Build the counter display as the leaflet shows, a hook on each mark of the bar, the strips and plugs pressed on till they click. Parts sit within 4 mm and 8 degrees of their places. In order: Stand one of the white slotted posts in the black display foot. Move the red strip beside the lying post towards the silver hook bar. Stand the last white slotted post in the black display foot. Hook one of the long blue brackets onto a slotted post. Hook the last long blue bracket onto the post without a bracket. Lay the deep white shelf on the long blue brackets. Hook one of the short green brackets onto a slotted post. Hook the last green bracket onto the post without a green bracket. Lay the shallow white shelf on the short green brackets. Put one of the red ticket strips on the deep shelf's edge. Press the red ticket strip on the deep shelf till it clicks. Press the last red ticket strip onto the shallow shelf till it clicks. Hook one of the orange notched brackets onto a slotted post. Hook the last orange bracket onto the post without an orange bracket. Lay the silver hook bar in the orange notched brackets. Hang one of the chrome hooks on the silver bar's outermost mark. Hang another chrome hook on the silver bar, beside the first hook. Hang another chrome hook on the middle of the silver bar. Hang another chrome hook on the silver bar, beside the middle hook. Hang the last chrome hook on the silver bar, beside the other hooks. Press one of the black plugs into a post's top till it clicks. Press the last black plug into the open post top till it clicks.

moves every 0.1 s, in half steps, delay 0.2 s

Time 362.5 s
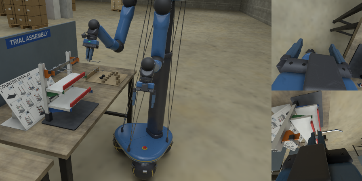C525 R427611601487592464597504475012e469604675 L519646511492594466401497516094e543612606

R415474437490500501500
R408482450490502499500
R419490470492502499500
R440494484494500501500
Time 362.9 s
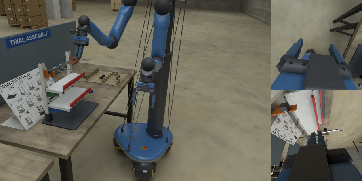C525 R412603584487590459597502474012e458594662 L519646511492594466401497516094e543612606

R469498494496500501500
R490498501
hold
hold
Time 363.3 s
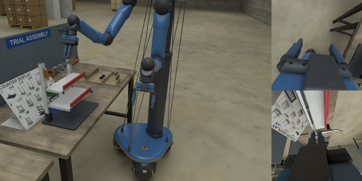C525 R399602579487589455596500474012e451587659 L518646511492594466401497516094e543612606

R500500500
hold
R497502494
R494508483
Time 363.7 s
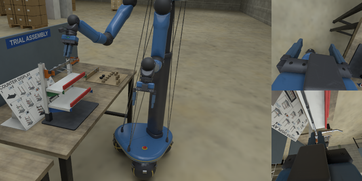C525 R399602579487588455596501474012e451588659 L519646511492594466401497516094e543612606

R495510479498500500500
R495510479
R494512485
R497516494
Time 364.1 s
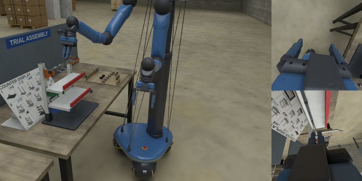C525 R398604575487588454596500474012e450586658 L519646511492594466401497516094e543612606

R498516502
R493508505
R493504505
R498508502
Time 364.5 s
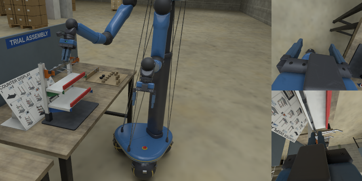C525 R396607574487588454596500474012e450586658 L519646511492594466401497516094e543612606

R500512500
R500514500
R502514500
R502512500
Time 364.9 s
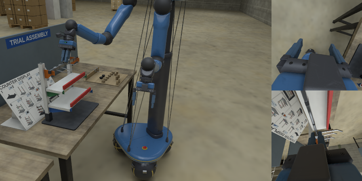C525 R396609574487588454596500474012e450587658 L519646511492594466401497516094e543612606

R502508500
hold
hold
R502500500500500500520
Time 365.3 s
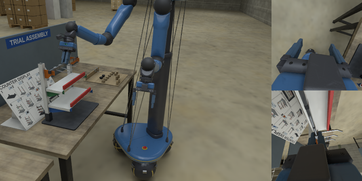C525 R396611574487588454596501473012e451587659 L519646511492594466401497516094e543612606

hold
hold
hold
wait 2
R498494502
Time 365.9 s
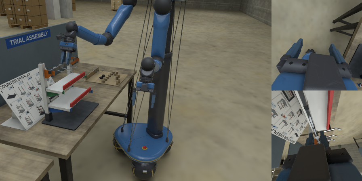C525 R396611574487588454596501474031e451587659 L519646511492594466401497516094e543612606

R498474502
R494454503
R477452523500500502500
R455462549501500504500
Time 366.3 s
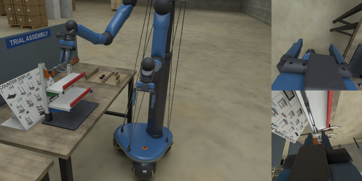C525 R396608574487588454596501474032e451587658 L519646511492594466401497516094e543612606

R441480571501500506500
R433494584501500506500 L500498502
R434502588503500506500
R438504589503500506500
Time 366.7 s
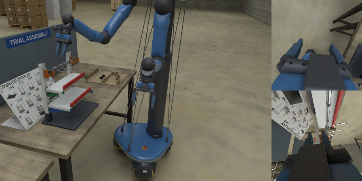C525 R386601586484588455596504473032e446586661 L519646511492594466401497516094e543612606

R444508590503500506500
R448512592505500507500
R451516597505500507500
R457522599503502506500
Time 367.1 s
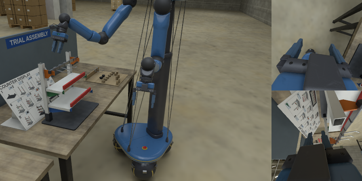C525 R372602606480588456596509474032e441589671 L519646511492594466401497516094e543612606

R463524602503502504500
R468528605505500505500
R470530605505500505500
R475532604506500503500
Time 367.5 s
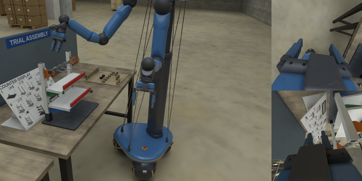C525 R363607628476588459595514474032e440593681 L519646511492594466401497516094e543612606

R477532602506500503500
R481536602506500503500
R487540603506502503500
R491542602506502501500
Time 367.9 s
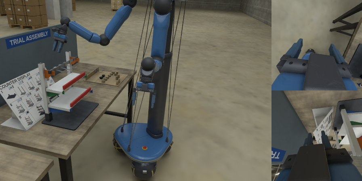C525 R357615651473589462595518474032e441596692 L519646511492594466401497516094e543612606

R499544601
R503544599504500501500
R508544598504500501500
R510546596504500499500
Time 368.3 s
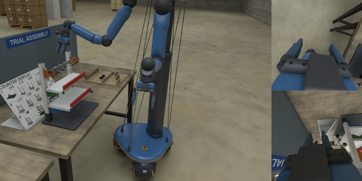C525 R356624674473590465595519474032e445600701 L519646511492594466401497516094e543612606

R516546597504500497500
R520546597504500497500
R524546596
R527546592502500498500
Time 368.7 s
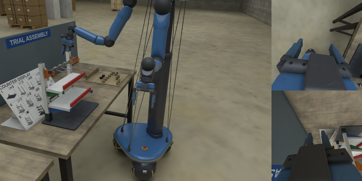C525 R359634695474591468595518475032e450602709 L519646511492594466401497516094e543612606

R529550588502498496500
R532550585503498494500
R541550586501500494500
R547550587499500494500
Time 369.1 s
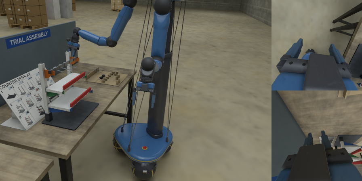C525 R365645715476592469596517477032e454604715 L519646511492594466401497516094e543612606

R551550587499500494500
R554548585499498494500
R558546582497498496500
R561542576495500495500
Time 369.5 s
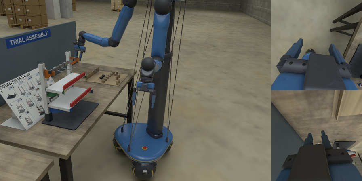C525 R375656734481593468597512477032e459605720 L519646511492594466401497516094e543612606

R565542573493500495500
R568540569493500495500
R575536564492500497500
R577532560490500499500
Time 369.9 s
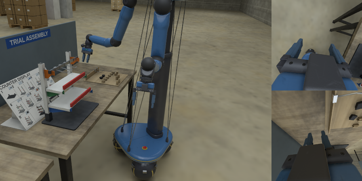C525 R389666751484591462597508477032e462606726 L519646511492594466401497516094e543612606

R566524549490502499500
R550514535494502499500
R526506517
R507502505
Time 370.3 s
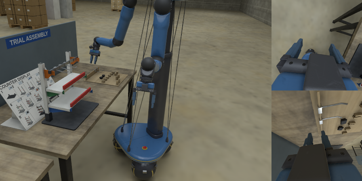C525 R404672763484588456597505476032e467606731 L519646511492594466401497516094e543612606

hold
hold
R505520493
R510538487498502500500
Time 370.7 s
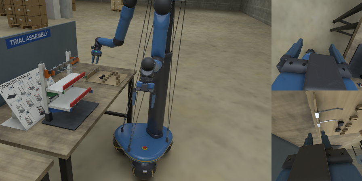C525 R406673764484588456597505476032e468606732 L519646511492594466401497516094e543612606

R508544487
R503538492
R499534494
R499530496
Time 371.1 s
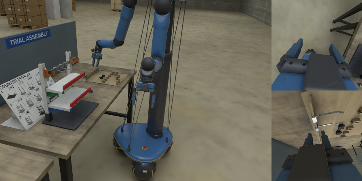C525 R408681762484588455597504475032e468606732 L519646511492594466401497516094e543612606

R498528498
R498524498
R498514498
hold
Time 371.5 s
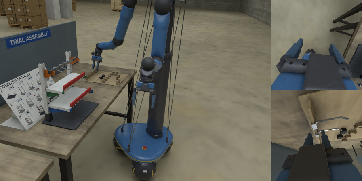C525 R407687761484588455597504475032e467605733 L519646511492594466401497516094e543612606

hold
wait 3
R502500500500500500468
hold
hold
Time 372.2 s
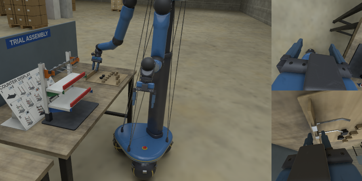C525 R407688761484588455597505475032e466605733 L519646511492594466401497516094e543612606

hold
hold
hold
hold
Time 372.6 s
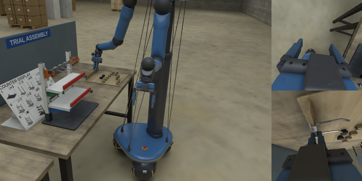C525 R408689761484588455597504475012e466605733 L519646511492594466401497516094e543612606

hold
R498476502
R498452500
R492434485501500506500
R484426464501500510500
R482432435500500512500
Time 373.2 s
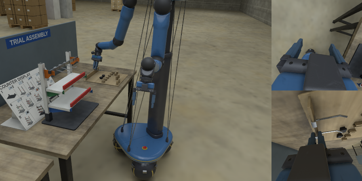C525 R407682761484588456597505475012e469607730 L519646511492594466401497516094e543612606

R479438415500500516500
R482440405498500516500
R486440403498500514500
R492442404498500512500
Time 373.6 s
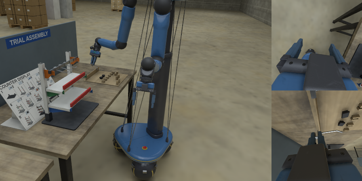C525 R403667746475587457596515475012e479611717 L519646511492594466401497516094e543612606

R496442407499500510500
R499442409499500508500
R502442407497500506500
R502440407497500506500
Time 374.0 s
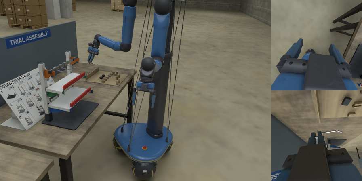C525 R401656728468585457594522475012e486612710 L519646511492594466401497516094e543612606

R502440407
R504440408498500504500
R506440408498500504500
R506440408
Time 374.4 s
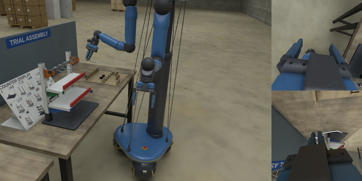C525 R402643708465583457593526474012e494612706 L519646511492594466401497516094e543612606

R506442408500500502500
R506442406
R506440406
R504442408
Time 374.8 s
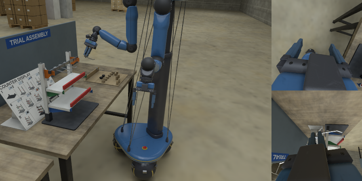C525 R403630688463583457593528474012e497612706 L519646511492594466401497516094e543612606

R504446408496500498500
R502450405497500496500
R502452402499498496500
R505454398499498496500
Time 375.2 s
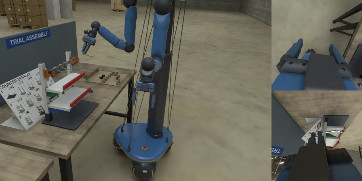C525 R404618668463583457593527474012e491612707 L519646511492594466401497516094e543612606

R507456398499500494500
R507458400499500494500
R507458400499500494500
R505464400499500492500
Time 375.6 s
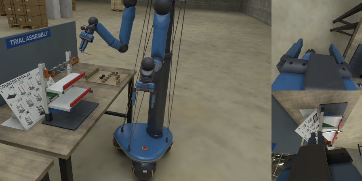C525 R405608646467584457594524474012e477611700 L519646511492594466401497516094e543612606

R503470398497500490500
R497478397498500488500
R493484396498500486500
R489496396498500484500
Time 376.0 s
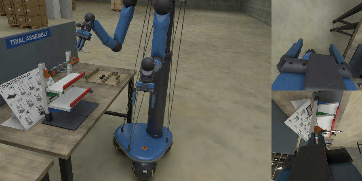C525 R406600623472585456595518473012e465606685 L519646511492594466401497516094e543612606

R487508398496500483500
R486514418496500485500
R489516442498500488500
R494510471
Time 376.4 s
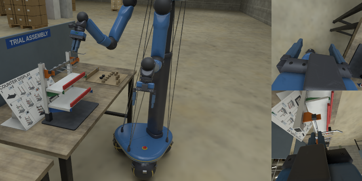C525 R404599600482588456596506473012e457598671 L519646511492594466401497516094e543612606

hold
hold
hold
hold
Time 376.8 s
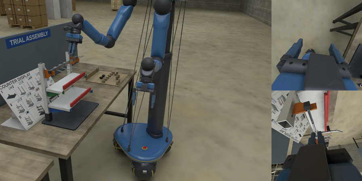C525 R403601592487588455596500473012e454594667 L519646511492594466401497516094e543612606

hold
R494506487
R491512477
R491512475500498500500
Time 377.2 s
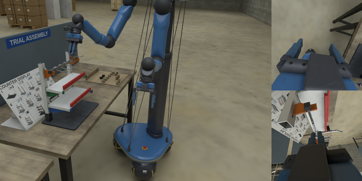C525 R403601592487588455596500473012e454594667 L519646511492594466401497516094e543612606

R493512479500498502500
R496516487
R498518498
R496514503
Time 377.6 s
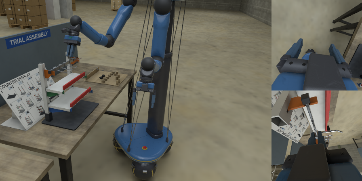C525 R401604587487588455596501474012e453593665 L519646511492594466401497516094e543612606

R494506503
R494506501
R496510499
R500514500
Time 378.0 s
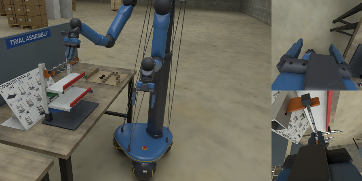C525 R399607587487588455597501474012e454593666 L519646511492594466401497516094e543612606

R502514500
R502512500
R502508500
hold
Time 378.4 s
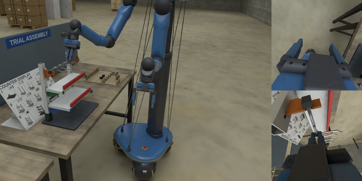C525 R399610587487588455596501474012e454594666 L519646511492594466401497516094e543612606

hold
R500500500
hold
R500500500500500500520
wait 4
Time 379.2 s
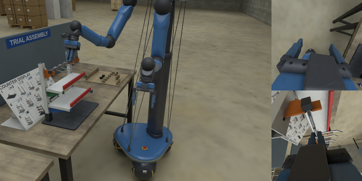C525 R399611587487588455596501474012e455594667 L519646511492594466401497516094e543612606

hold
R500496500
R500476500
R496452501
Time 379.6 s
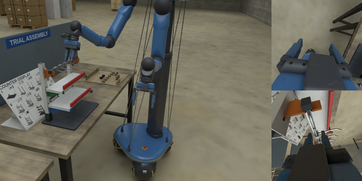C525 R399611587487588455596501474032e455594667 L519646511492594466401497516094e543612606

R476444515502500500500
R454450532502500502500
R435462550501500504500
R425472563501500504500
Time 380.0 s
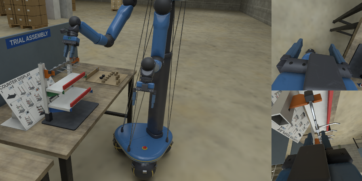C525 R397603588487588455596501474032e451592665 L519646511492594466401497516094e543612606

R424482573503500504500
R427490581503500504500
R435500586503500504500
R440508591505500505500
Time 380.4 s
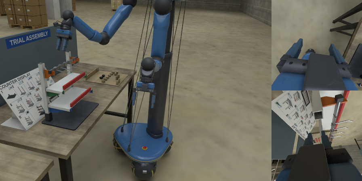C525 R382597601484589456596505474032e443588668 L519646511492594466401497516094e543612606

R446516594506500503500
R452522595506500503500
R459528598506500503500
R465532598506500503500
